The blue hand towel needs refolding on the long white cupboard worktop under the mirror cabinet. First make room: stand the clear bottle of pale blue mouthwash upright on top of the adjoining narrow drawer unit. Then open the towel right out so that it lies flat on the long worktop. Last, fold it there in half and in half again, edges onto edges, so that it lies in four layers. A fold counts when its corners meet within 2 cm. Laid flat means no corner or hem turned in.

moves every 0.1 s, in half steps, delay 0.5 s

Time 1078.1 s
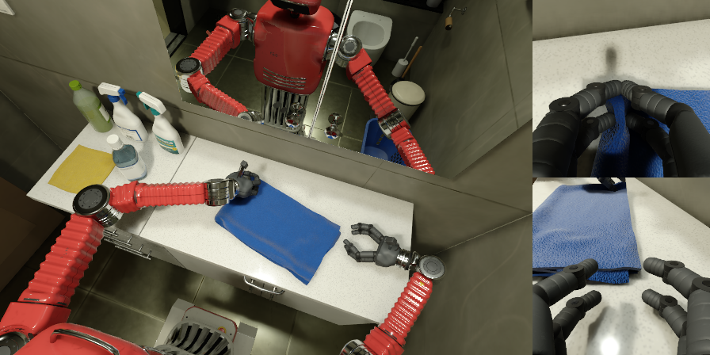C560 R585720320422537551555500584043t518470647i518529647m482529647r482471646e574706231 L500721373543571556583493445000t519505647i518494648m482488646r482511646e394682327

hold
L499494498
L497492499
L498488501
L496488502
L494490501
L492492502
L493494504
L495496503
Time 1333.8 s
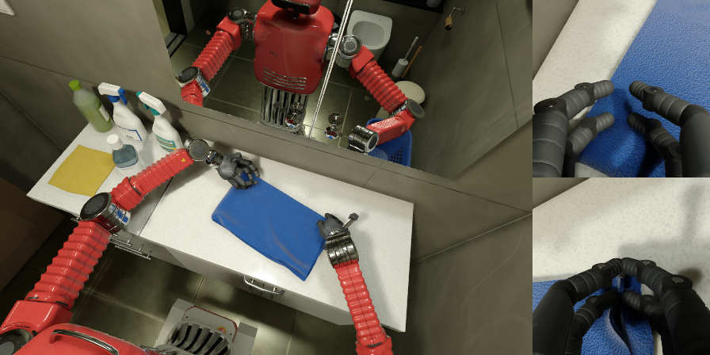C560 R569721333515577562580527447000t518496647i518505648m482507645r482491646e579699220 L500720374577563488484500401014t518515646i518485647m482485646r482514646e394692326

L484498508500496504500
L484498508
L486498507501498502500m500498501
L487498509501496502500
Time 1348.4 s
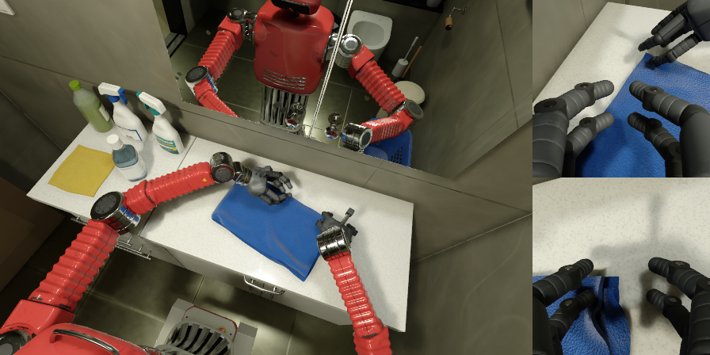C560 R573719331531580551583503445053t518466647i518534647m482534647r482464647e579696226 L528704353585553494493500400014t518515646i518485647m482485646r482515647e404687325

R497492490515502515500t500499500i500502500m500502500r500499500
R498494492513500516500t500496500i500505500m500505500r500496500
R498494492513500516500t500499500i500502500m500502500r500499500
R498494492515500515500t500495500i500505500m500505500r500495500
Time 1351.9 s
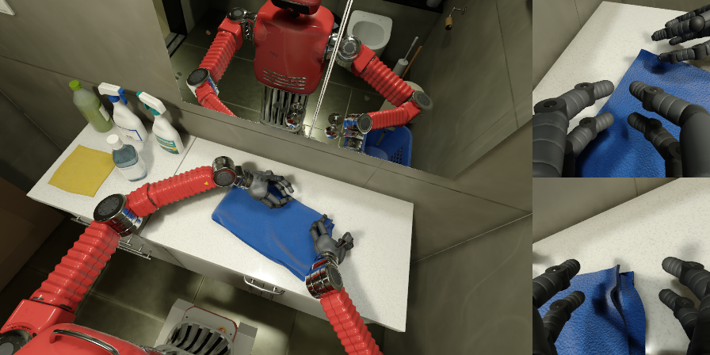C560 R568714325533555577581526447079t518453647i518548647m482548647r482452647e582697206 L529707351585551492491500400014t518515646i518485647m482485646r482515647e405690324

R492492506492500493500t500505500i500495500m500495500r500505500 L502518495
R492492506490500494500t500505500i500495500m500495500r500505500 L501512497
R492490506491498496500t500505500i500495500m500495500r500505500 L501508497
R492492506493500495500t500505500i500495500m500495500r500505500
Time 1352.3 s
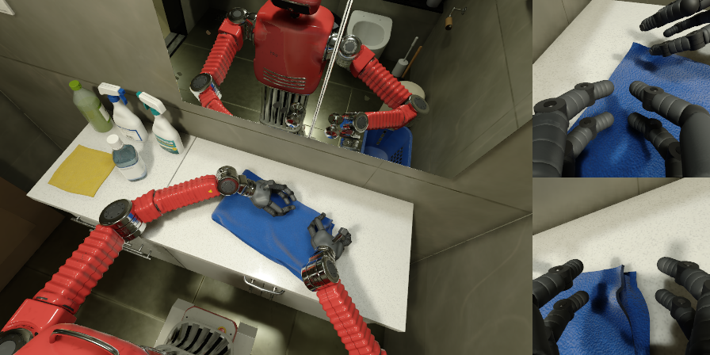C560 R566713326535559573582518445071t518456646i518543647m482544647r482457647e581699212 L532715347587549489488500401014t518515646i518485647m482485646r482515647e406696323

R491492505492500493500t500505500i500495500m500495500r500505500
R492494506490500494500t500505500i500495500m500495500r500505500 Lm500500501
R492492506490500494500t500505500i500495500m500495500r500505500
R492492506490500494500t500505500i500495500m500495500r500505500
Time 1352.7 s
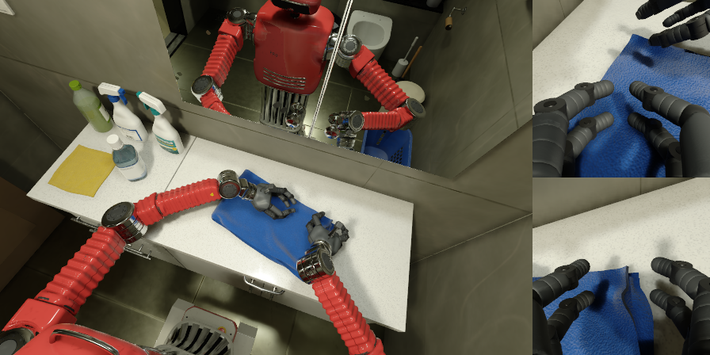C560 R565712328538562568582510444057t518463646i518536647m482537647r482464647e580699219 L533720346587548489487500401014t518515646i518485647m482485646r482515647e406699322

R490492507492498493500t500505500i500495500m500495500r500505500
R490496507491500496500t500505500i500495500m500495500r500505500
R491498509491500496500t500505500i500495500m500495500r500505500 Lm500499500r500501500
R491502509488500495500t500505500i500495500m500495500r500505500
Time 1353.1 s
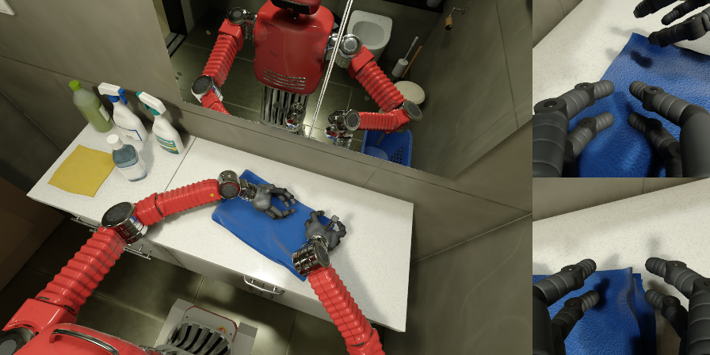C560 R563711330541565564583503444046t518469646i518531647m482532647r482469647e579699224 L533720346587548489487500401014t518515646i518485647m482485647r482515647e406699322

R489506510488500495500t500505500i500495500m500495500r500505500
R490506512488502495500t500505500i500495500m500495500r500505500
R490508512488502495500t500504500i500495500m500495500r500505500
R489506510488500495500t500504500i500495500m500495500r500505500
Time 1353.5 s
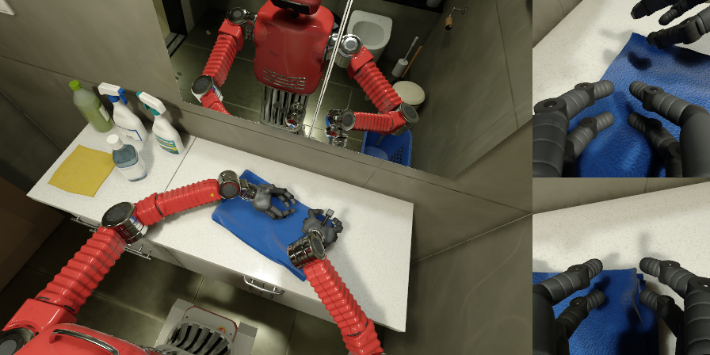C560 R562711331543567561583496445035t518475646i518526647m482527647r482474647e577698230 L533720346587548489487500401014t518515646i518485647m482485647r482515647e406699322

R489506510491500496500t500504500i500495500m500495500r500505500
R490514507493502495500t500504500i500495500m500495500r500505500
R494520505494502497500t500504499i500494498m500494498r500506498
R495522503496500497500t500512495i500482492m500482492r500518492
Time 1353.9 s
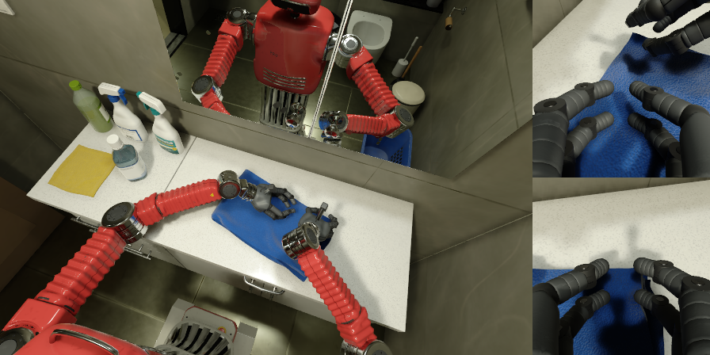C560 R560712334546570554583489445023t518481646i518520647m482521647r482480647e574698237 L533720346587548489487500401014t518515646i518485647m482485647r482515646e406699322

R499522498t500502500i500498500m500498500r500502500 Lm500499500
R506514495499500498500t500501502i500500502m500500502r500500502
R513504491t500500502i500501503m500501503r500499503
R516498487t500503501i500498501m500498501r500502501
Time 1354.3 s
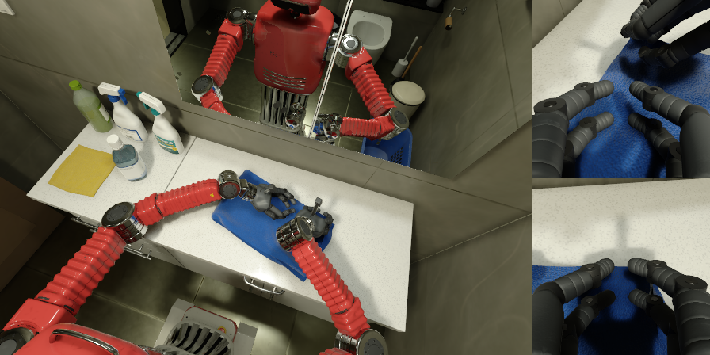C560 R558716336549572548582481445011t518487646i518513647m482514647r482486647e572698242 L533720346587548489487500401014t518515646i518485647m482485647r482515646e406699322

R518496486t500505500i500496500m500496500r500504500
R518496486t500505500i500495500m500495500r500505500
R518498486t500506500i500495500m500495500r500505500
R516498487t500506499i500493499m500494499r500506499
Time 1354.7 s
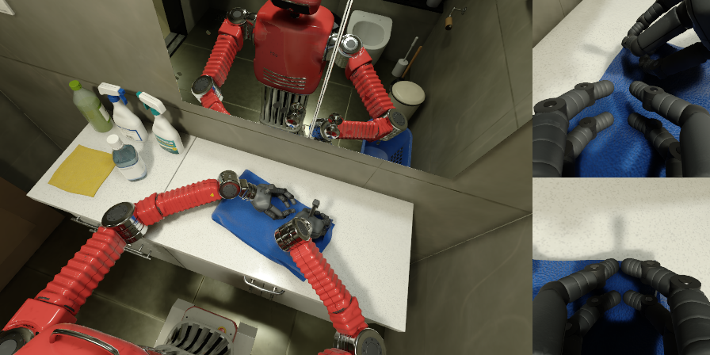C560 R558720336550573547581479446002t518491646i518508646m482509646r482491646e571700242 L533720346587548489487500401014t518515646i518485647m482485647r482515646e406699322

R518498486499500498500t500504498i500494498m500495498r500506498
R518498486t500515492i500479489m500481490r500521489 Lr500501501
R518498486t500523486i500466479m500469480r500533479
R519498485t500528482i500461472m500463474r500539472
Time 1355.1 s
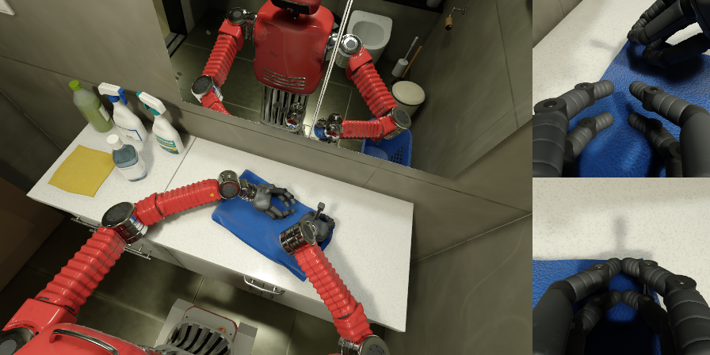C560 R562720333550573547581479446000t518494647i518507648m482507647r482493648e573699239 L533720346587548489487500401014t518515646i518485647m482485646r482515646e406699322

R518498486r500538473
R513498491t500527483m500465475
R511498494 Lr500501500
hold
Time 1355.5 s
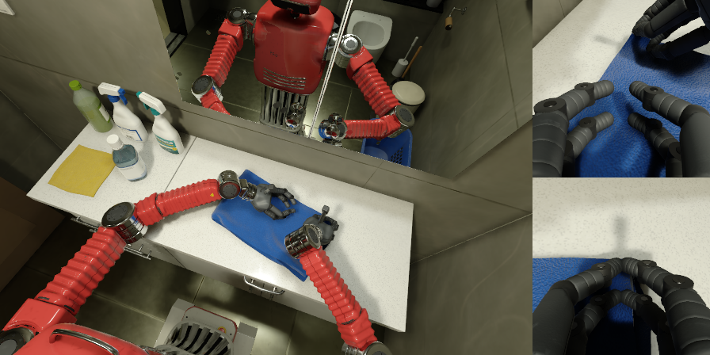C560 R565720331550572547581478446000t518496647i518506648m482505647r482494648e575699235 L533720346587548489487500401014t518515646i518485647m482485646r482515647e406699322

R503498496
hold
hold
hold
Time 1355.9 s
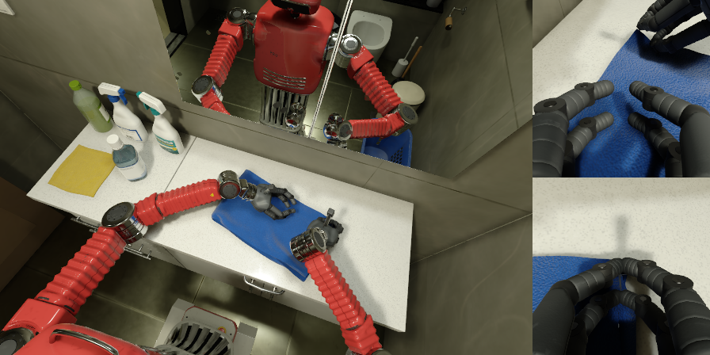C560 R569720329551572547581478446000t518497647i518506648m482503646r482494647e576698232 L533720346587548489487500401014t518515646i518485647m482485646r482515647e406699322

Rt500526484i500462473r500538474
R499494498503500501500t500518489i500471482m500474484r500529482
R498488496505498502500t500508496i500485493m500488494r500515493
R500484496511498503500t500496500i500501499m500503500r500499499
R500480496513500504500t500499500i500499499m500501500r500501499 Lr500501499
R497480495513500504500t500497500i500502499m500503500r500498499
R495480496513498504500t500500499i500500499m500501500r500500499
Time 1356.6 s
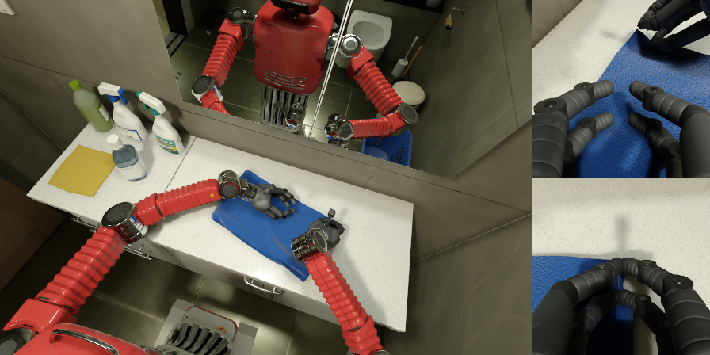C560 R569720328551572547581478446000t518497647i518506648m482503646r482494647e577698231 L533720346587548489487500401014t518515646i518485647m482485646r482515647e406699322

R497480495513498504500t500496499i500503499m500504499r500497499 Lm500500501
R497480495513498504500t500499500i500500499m500501500r500499500
R498482496511498503500t500496500i500504500m500504500r500496500 Lr500500501
R498484496511500503500t500494500i500506500m500506500r500494500
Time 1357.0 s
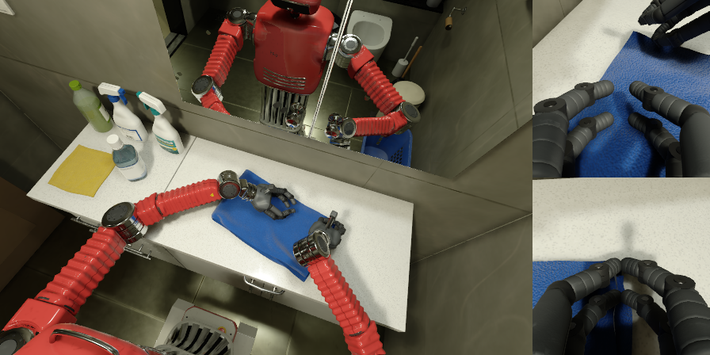C560 R569717328549570552582484445000t518493647i518507647m482506647r482493647e578698228 L533720346587548489487500401014t518515646i518485647m482485646r482515647e406699322

R498488496t500491500i500510500m500509500r500491500 Lr500499501
R501494497503500501500t500490500i500511500m500511500r500489500 Lm500499500
Rt500492500i500509500m500509500r500491500
hold
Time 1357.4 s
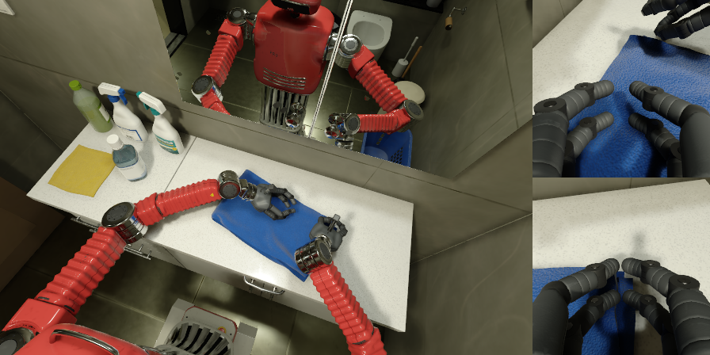C560 R568714328546566559583492445002t518491646i518509646m482509646r482491646e579697224 L533720346587548489487500401014t518515646i518485647m482485647r482516646e406699322

Lm500499499
hold
L499496498
R503498505497500506500 L501486497
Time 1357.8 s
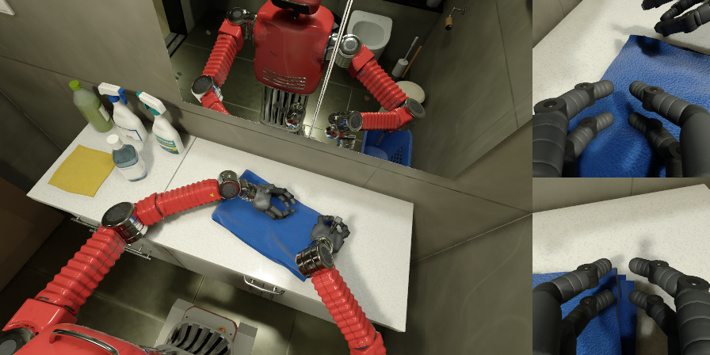C560 R568712327545564562583496445019t518482647i518517646m482517647r482483646e580697222 L533720346587548489487500401014t518515646i518485647m482485647r482515647e406699322

R506500512491498514500t500501500i500499500m500499500r500501500 L502474495500498500500m500501500
R511504521485498523500 L506466481502492499500
R514506527482498530500 L510464468503486501500t500499500i500501500m500500501r500499500
R515506528482498530500 L516472453505482502500t500498500i500503499m500502500r500496499
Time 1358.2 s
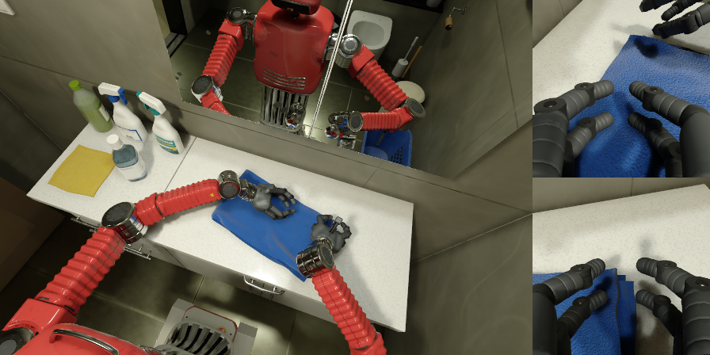C560 R568712327545564562583496445029t518477647i518523646m482523646r482477646e580697222 L533720346587548489487500401014t518515646i518485647m482484646r482515647e406699322

R515506528482498530500 L521484442505478502500t500500501i500501500m500500501r500499500e501470506
R516506526483498527500 L524492433507476501500t500500501m500501500e512480501
R516508526483498527500 L527490430508474503500m500501500r500501500e526490493
R513512520487498523500t500502500i500498500m500498500r500502500 L528488429508472503500t500499500i500501500m500502500e538498487
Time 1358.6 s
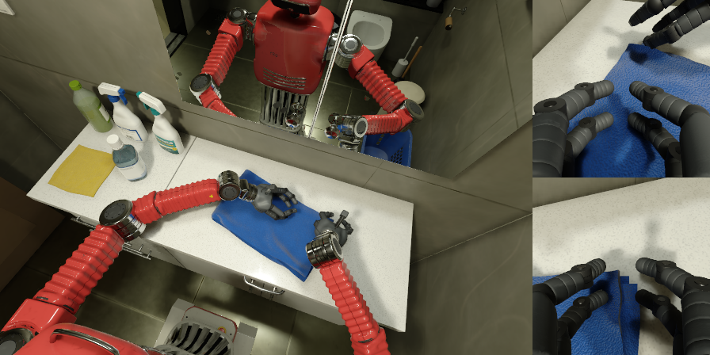C560 R570713331536574557584502446028t518478647i518522646m482522646r482478646e579697225 L534715344587548493491500400014t518515646i518485647m482485646r482515647e406697323

R506520512491498518500t500505498i500493498m500493498r500507498 L528488429507470501500t500499499i500501500
R504522503497500511500t500501500i500499500m500499500r500501500 L524490442507474501500
R502516499498500505500t500499501i500501501 L516490460504482500500r500499500
R502508499i500503501m500503501r500497501 L509494478503490501500
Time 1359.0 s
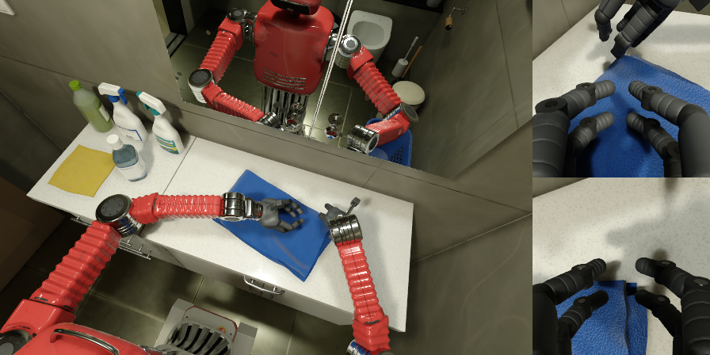C560 R573716337518587546583512446028t518478647i518522646m482522646r482478646e577696233 L539713332586550509507505400012t518514647i518486647m482485647r482513647e405691324

L503496492
hold
hold
R501498497504500507500t500501499i500499500m500499500r500501500
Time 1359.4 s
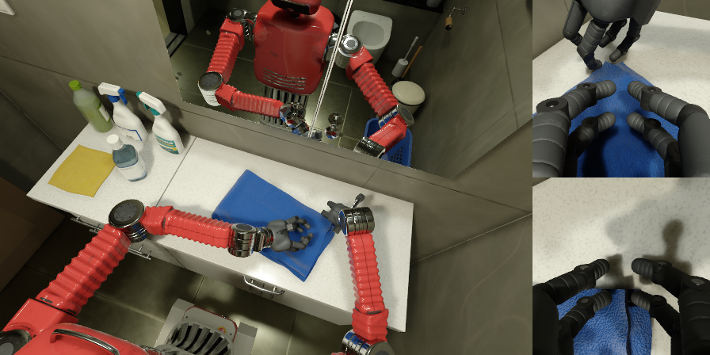C560 R574720339507591541582519446022t518481646i518518646m482518646r482482646e574696238 L544711320582550528526511404010t518513646i518487647m482487647r482514647e415691320

R501500497508500512500t500503499
R504500498510500515500t500502500
R502500499510500515500t500506499i500492498m500492498r500508498
R501498497510500515500t500501500i500499500m500499500r500501500
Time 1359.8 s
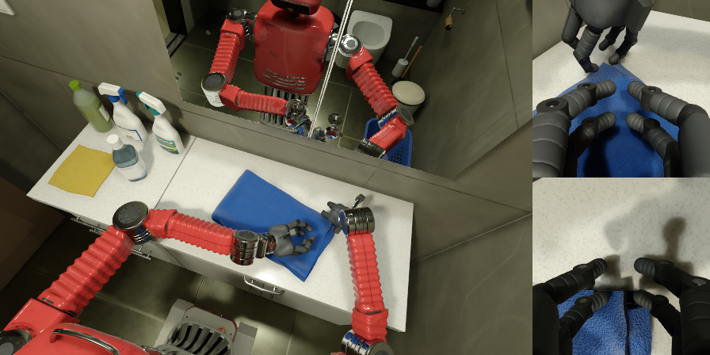C560 R574721339506591541582519446025t518479647i518521647m482520646r482479646e574696238 L545711318581550530528511405010t518513646i518487647m482487647r482513647e418691319

R501500497508500512500t500503500i500497500m500497500r500503500
R501498497507500510500t500504501i500497501m500498501r500502501
R499498498507500510500m500497501r500503501
R499496498507500510500t500505500i500496500m500496500r500504500
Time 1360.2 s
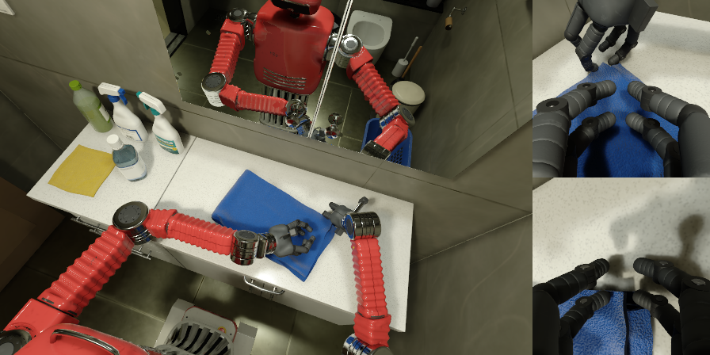C560 R574722339498589546580529447022t518482647i518520646m482519646r482480646e575698236 L545711318581550530528511405010t518513646i518487647m482487647r482513647e418691319

R499498498506500511500t500506500i500495500m500495500r500505500
R499500498505500509500t500506500i500495500m500495500r500505500
R501498497505500506500t500505500i500495500m500495500r500505500
R501496497t500506500i500495500m500495500r500505500
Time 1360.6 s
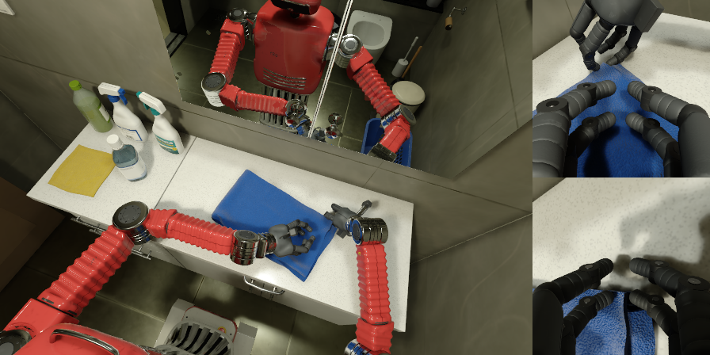C560 R574722339491586551577539449013t518486647i518515646m482515646r482485646e576699232 L545711318581550530528511405010t518513646i518487647m482487647r482513647e418691319

Rt500506500i500495500m500495500r500505500
Ri500494500m500494500r500506500
Ri500493499m500493499r500507499
Ri500491499m500492499r500509499
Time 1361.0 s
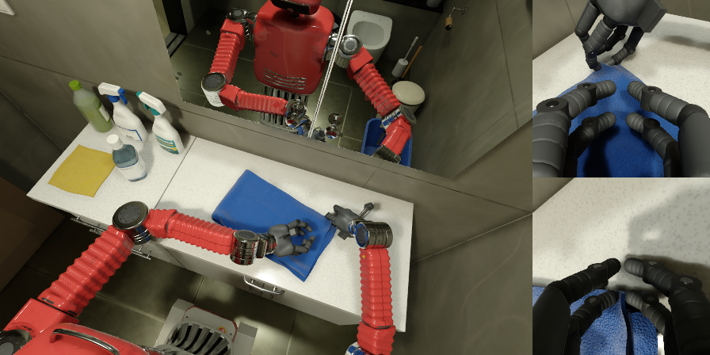C560 R574722339485583554574546451001t518493647i518510647m482510647r482490647e576701230 L545711318581550530528511405010t518513646i518487647m482487647r482513647e418691319

Rt500510495i500487494m500488494r500513494
R499496498499500498500t500518490i500476486m500476486r500525486
R501492497497500495500t500526484i500465476m500464476r500536476
R503486492493500490500t500528482i500460472m500460472r500540472
R505480488491500487500t500528482r500540472
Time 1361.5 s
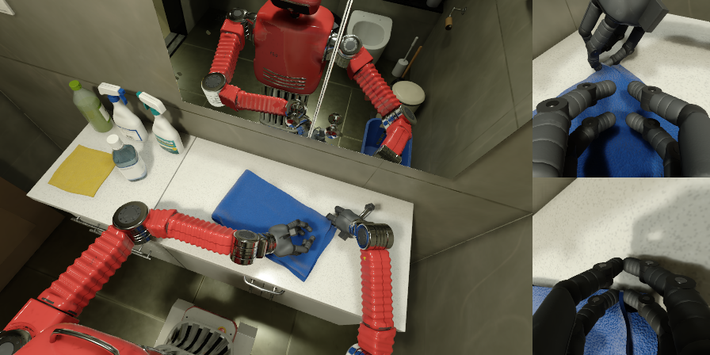C560 R574722339485582555574547451000t518496649i518508649m482508649r482491649e576701230 L545711318581550530528511405010t518513646i518487647m482487647r482513647e418691319

R506482486492500488500
R505490484494500492500
R504494482497500495500
R503494485498500496500
R502496490
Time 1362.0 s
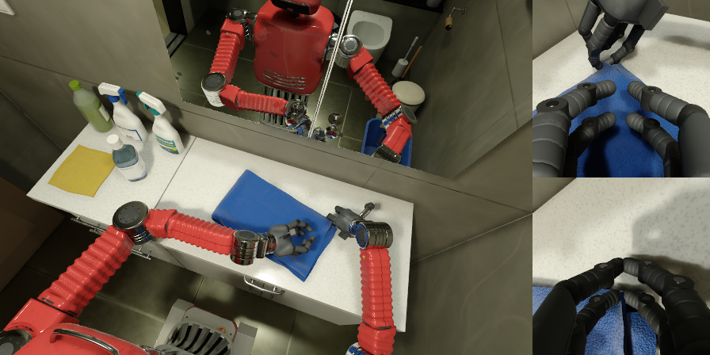C560 R575721339488584553575543450000t518498647i518507648m482508648r482492648e576700231 L545711318581550530528511405010t518513646i518487647m482487647r482513647e418691319

hold
hold
R501496497
hold
